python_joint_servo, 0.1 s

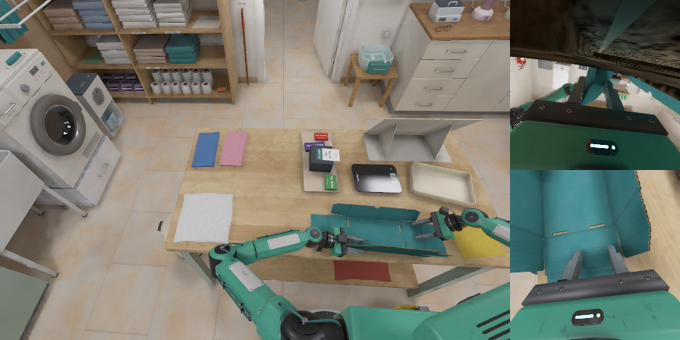R joints 69 68 -94 100 120 -49 -76, 528 -299 898, 4 65 -76, 100 -6 0, 50. L joints 49 42 -86 109 140 -23 89, 436 -32 927, -5 -98 -21, 100 -5 0, 37. Torso joints 705. Base. Camera 53 326 1988, 58 8 -81, 7 -100 -5
right.servo_j([1.199, 1.183, -1.649, 1.741, 2.096, -0.847, -1.319])
right.gripper.move(0.050)
left.servo_j([0.850, 0.730, -1.494, 1.894, 2.437, -0.404, 1.547])
left.gripper.move(0.037)
torso.move(0.705)
base.move(0.000, 0.000, 0.000)

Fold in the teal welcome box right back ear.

right.servo_j([1.191, 1.174, -1.659, 1.735, 2.081, -0.836, -1.315])
left.servo_j([0.847, 0.728, -1.490, 1.890, 2.438, -0.407, 1.544])
left.gripper.move(0.034)
